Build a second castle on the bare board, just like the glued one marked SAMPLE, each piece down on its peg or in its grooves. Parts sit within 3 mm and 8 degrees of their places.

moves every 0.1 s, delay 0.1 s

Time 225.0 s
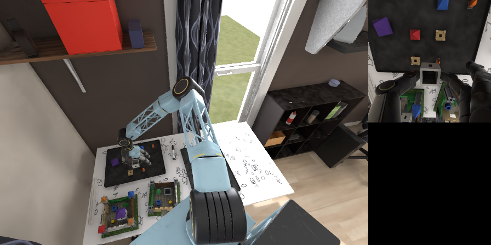C545 R422753404500600500598500522040t500468675i530595676m500531678r470596675e512609414

R538497473499503499500
R538497472499504500500
R538497472499504500500e524491499
R538498473499504499500
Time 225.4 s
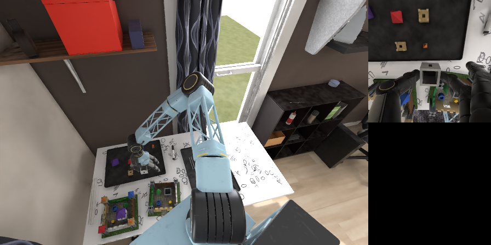C545 R438753392500600500599501516040t500468675i530595676m500531678r470596675e522604414

R538498474500503499500e524493498
R537497474500503499500
R538496473499503500500
R537496473499503500500e527497498
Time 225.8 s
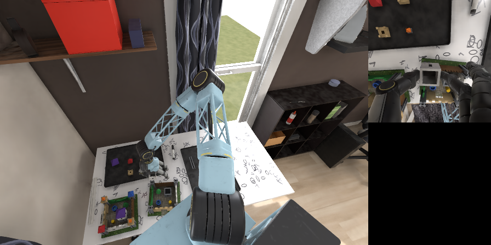C545 R454750380500600500599500511040t500468675i530595676m500531678r470596675e533600413

R537499473
R537501473500502499500e526504498
R531509478
R522520484
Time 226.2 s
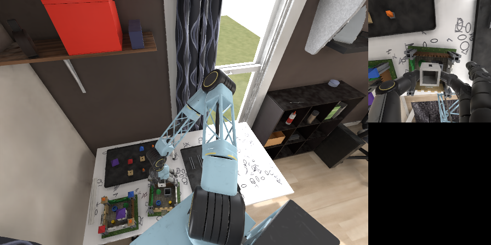C545 R471751369500600500600500508040t500468675i530595676m500531678r470596675e544603412

R511526491
R504526496e501528503
R500520498
R500513499
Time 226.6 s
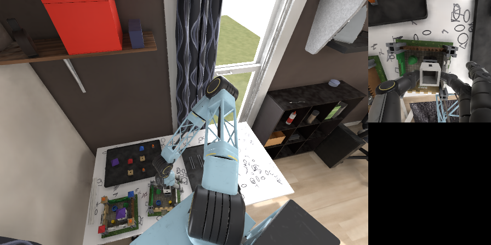C545 R475761366500600499600500508040t500468675i530595676m500531678r470596675e545614413

R500506501
hold
R500500500
hold
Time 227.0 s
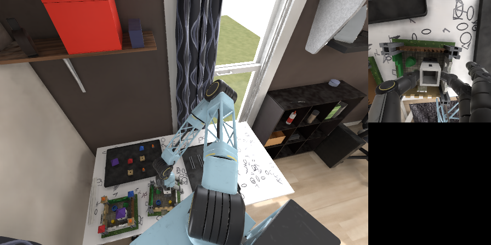C545 R475764366500600500600500508040t500468675i530595676m500531678r470596675e545615413

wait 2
R500501500
hold
R500502500
R500502499
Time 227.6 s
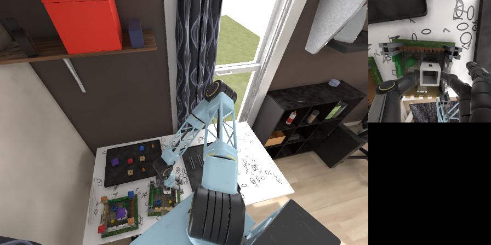C545 R475764366500600500600500508040t500468675i530595676m500531678r470596675e545616413

R500504499
R500504500
R500504500
R500503500
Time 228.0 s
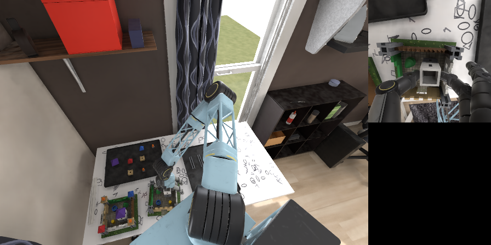C545 R475766366500600499600500508040t500468675i530595676m500531678r470596675e544618414

R500502500
R500502500
hold
R500501500
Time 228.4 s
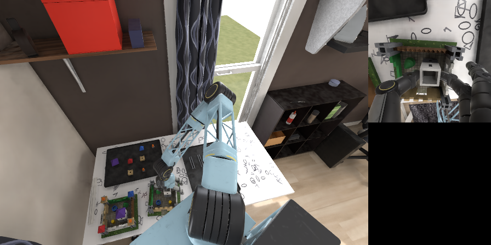C545 R475767366500600500600500508040t500468675i530595676m500531678r470596675e544618414

R500502500
hold
R500500500
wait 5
Rt500514496m500477492r500499501
Rt500507498m500489497r500499500
Rt500499500m500500501r500500499
Rm500501500r500501500
Rr500501500
Rt500499500m500500499
Rm500501500
Rt500494500i500504498m500505500r500503498
Rt500491500i500516491m500508500r500515491
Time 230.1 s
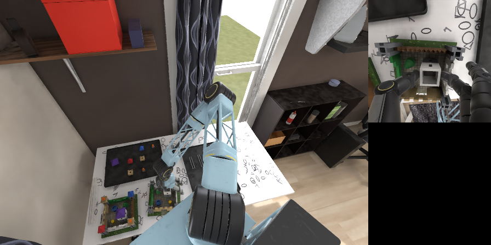C545 R475767365500600500600500508047t500465676i530596676m500535678r470596675e544618414

Rt500493500i500522487m500505500r500520488
Ri500518488r500519488
Rt500499500i500514490
Ri500509493r500508494
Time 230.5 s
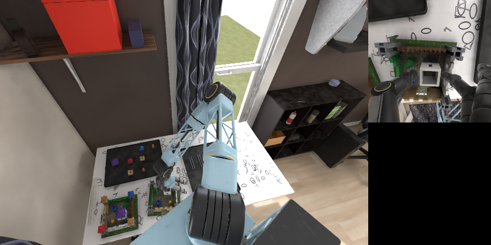C545 R475767365500600500600500508058t500458676i530619662m500540678r470618662e544618414

R500497500r500506495
R501494500i500502498r500505496
R501488500
R500483500
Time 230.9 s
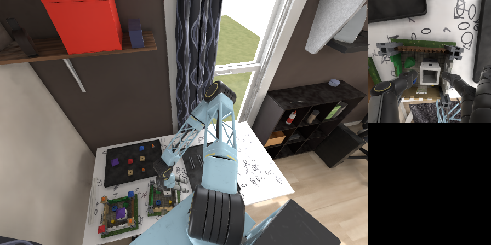C545 R475764366500600500600500508058t500458676i530623659m500540678r470624657e544616413

R500481500i500503497
R499483501
R499488500
R500495500
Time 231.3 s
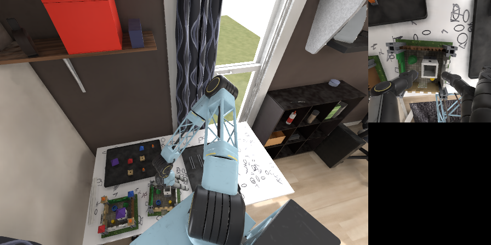C545 R475757366500600500600500508058t500458676i530622659m500540678r470625657e544608413

R500499500
hold
hold
R499499502
R496497505i500503497
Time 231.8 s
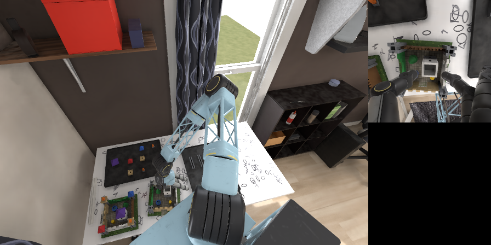C545 R475757366500600500600500508058t500458676i530622659m500540678r470625657e544607413

R492495509t500501500i500502498m500498500e498494500
R488494514t500504500i500500499m500493499r500496503
R484495520t500500501i500503497m500499500r500500501
R479498525500499500500t500505499i500503498m500493499r500499501
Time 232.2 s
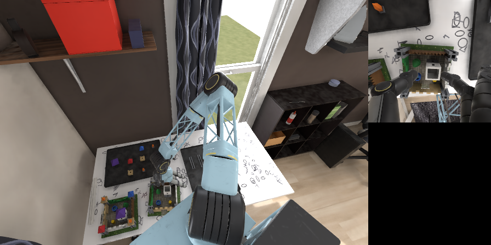C545 R470755372500600500600500508052t500460676i530619662m500536677r470622659e541604413

R475500529500498500500t500501500i500506495m500501501r500503498e483493501
R473501533500497500500
R473501535500497500500t500501500i500502498m500499500r500501499e483498501
R472501535500497501500t500500501m500499500
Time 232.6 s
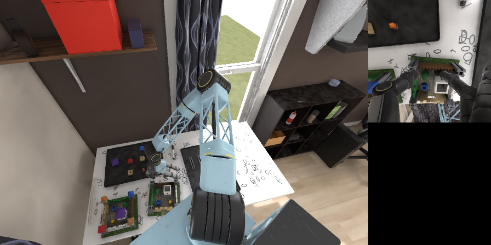C545 R458755386501600499599499512051t500461676i530624657m500536678r470625657e533601413

R473502536500497501500t500501500m500498500
R473502536500497500500m500501500e485506502
R472503535501497500500t500501500m500501500
R472503534501496501500
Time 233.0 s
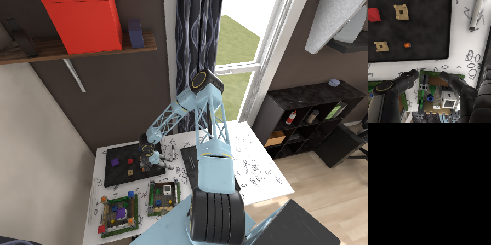C545 R447756401501600499599499516049t500462676i530624657m500535678r470625657e526604414

R471502535501496501500
R471501535501497500500e486514502
R471502534500497500500
R472502535500497501500
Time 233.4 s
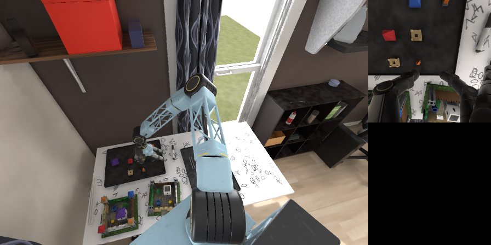C545 R434757416501600499598500522049t500463676i530624657m500535678r470625657e519610414

R473504535501497501500
R473508533
R476515528501499500500
R484523520501499500500
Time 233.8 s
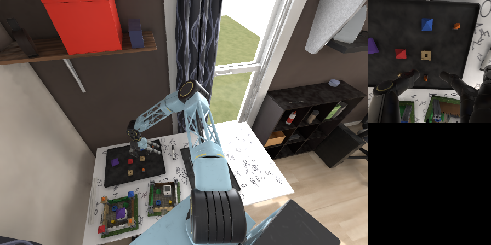C545 R423761430501600499597500525049t500463676i530624657m500535678r470625657e511619415

R491526511
R497524504
R499519500
R500513499
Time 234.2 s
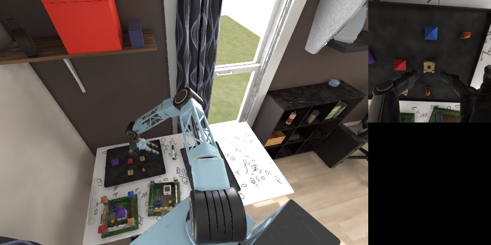C545 R420771433500600499597500525049t500463676i530624657m500535678r470625657e507628414

R501507500
hold
hold
hold
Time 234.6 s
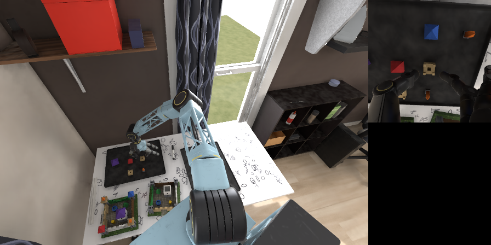C545 R420773433500600500597500525049t500463676i530624657m500535678r470625657e506629414

R500500500
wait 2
R500503500
R499506500t500503499i500499501m500495499r500498502
R499510500t500501500i500501500m500499500r500500501
R500513500t500503500i500499500m500496500
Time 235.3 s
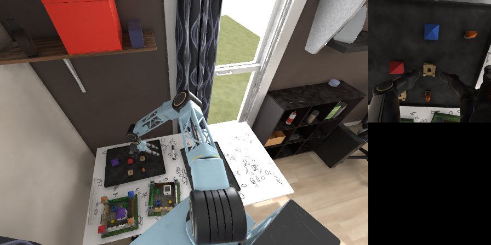C545 R420775433500600499597500525046t500464675i530625657m500533677r470624657e506631414

R500515500t500507499i500497503m500490498r500497503
R500513500t500501500i500500499m500499500r500500499
R500510499i500505496m500503501
R500506500
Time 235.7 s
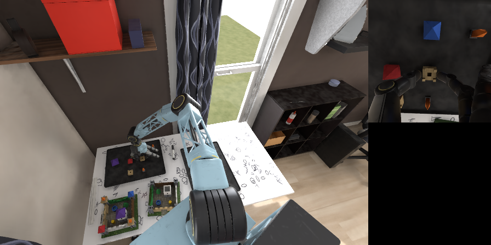C545 R420781433500600499597500525040t500467675i530621661m500530677r470623658e504635413

R500503500
Rr500501500
Rt500501501i500502498m500498500
Rt500501500i500501499m500497499
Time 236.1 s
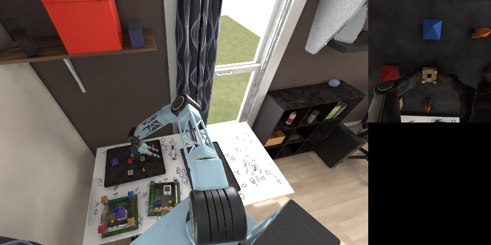C545 R420782433500600499597500525043t500466676i530623658m500532678r470626656e504636413

Rt500506499i500499501m500490498r500497503
Rt500501500i500502498m500499500r500499500
Rt500504499i500501499m500495499r500499501
Rt500500501i500502498m500501501r500501498
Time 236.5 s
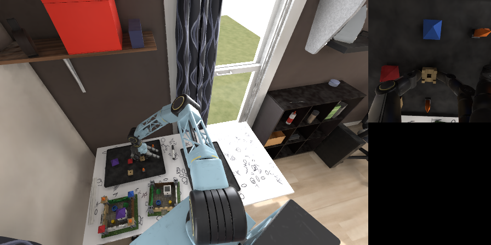C545 R420782433500600500597500525035t500469675i530622659m500527677r470622660e504636413

Rt500504501m500497501
Rm500497501
Rt500505500i500503497m500496500
Rt500503499m500495499
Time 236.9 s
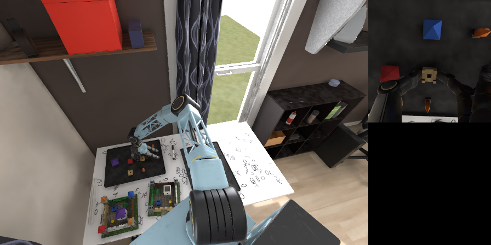C545 R420782433500600500597500525031t500471676i530621660m500525678r470619662e504636413

Rt500508497i500499500m500488496r500502498
Rt500512495i500496503m500480492r500498502
Rt500513496i500494505m500479492r500495504
R500499500t500513496i500495504m500479492r500494504
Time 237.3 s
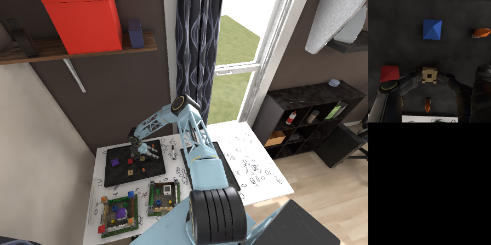C545 R420782433500600500597500525028t500472675i530613667m500524678r470615665e504636413

R500495500i500496503r500494504
R500489500i500496503r500493504
R500482500r500492505
R501476499r500492505
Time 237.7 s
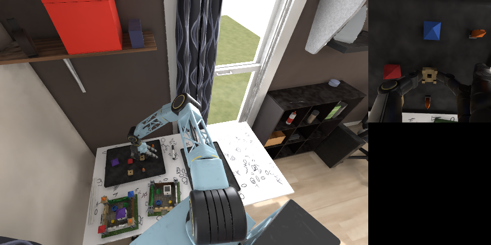C545 R420777433500600500597500525028t500473675i530610669m500524678r470607670e505632414

R504469497i500498501r500492504
R510466493
R521473484r500496502e524472502
R532484475499502500500i500497502r500495502
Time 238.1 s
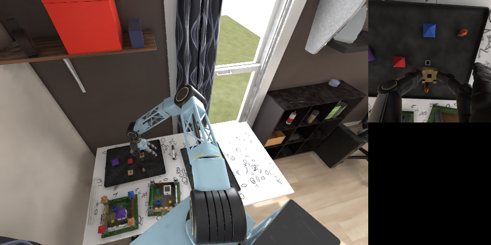C545 R425764429500600500597500525028t500473675i530607670m500524678r470599674e512620415

R537491472499503500500
R538492472499503500500
R538494471499503499500e527482499
R539495470499504499500i500501499
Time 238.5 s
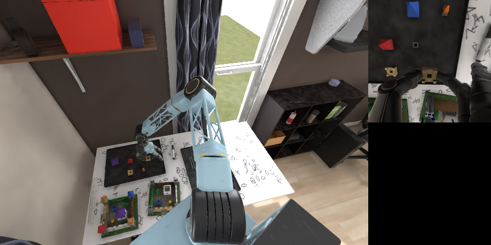C545 R441760417500600500598500521028t500473675i530605672m500524678r470595676e524610415

R539496470499504500500
R538495471499504500500i500500499
R537494470499504499500i500497501e525486496
R538494471500503499500i500495502
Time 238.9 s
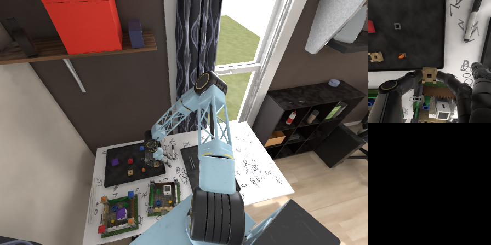C545 R457758404500600500599500514028t500473675i530604672m500524678r470595676e535603413

R538495471500503499500i500493503
R538495471499504499500i500493503e528491494
R537495471499503500500
R537495471499503500500
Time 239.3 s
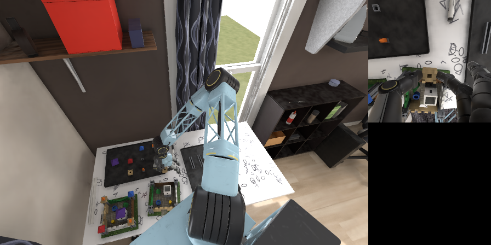C545 R474755392500600500600500510028t500473675i530596675m500524678r470595676e547598410

R535496473e528496493
R531499477
R523507483
R514514489
